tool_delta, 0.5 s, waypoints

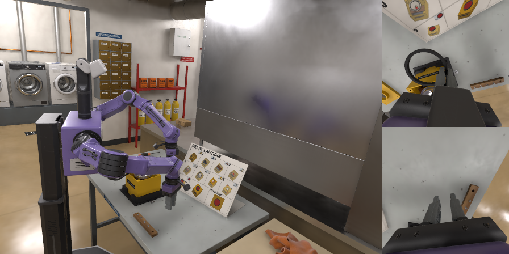R -43 700 1044, -1 100 0, -43 0 -90, 26. L -74 629 1314, 0 100 0, 16 0 -99, 7. Base. Camera 809, 2 28 96, 100 -8 0

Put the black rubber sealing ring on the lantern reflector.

R499501499500500500500 L499500498500500500493 B402500499
